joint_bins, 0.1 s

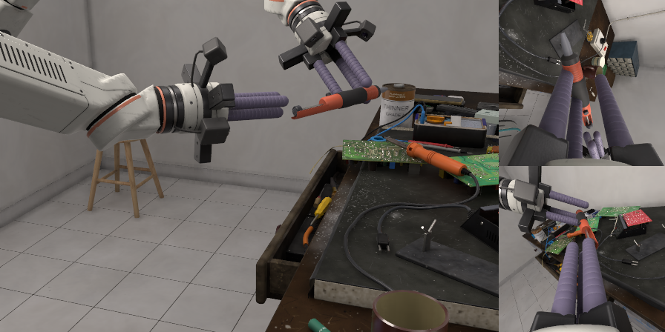R joints 112 23 59 106 -30 41 -86, 705 145 1152, 70 71 -6, 66 -60 45, 10. L joints 144 17 -1 85 65 -41 6, 808 248 1154, 61 -52 -60, 46 -38 80, 37. Torso joints 755. Camera 928 -655 1347, -30 90 -33, 95 31 0

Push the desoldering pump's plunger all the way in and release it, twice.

127 123 129 121 129 126 130 22 128 128 128 128 128 128 128 62 128
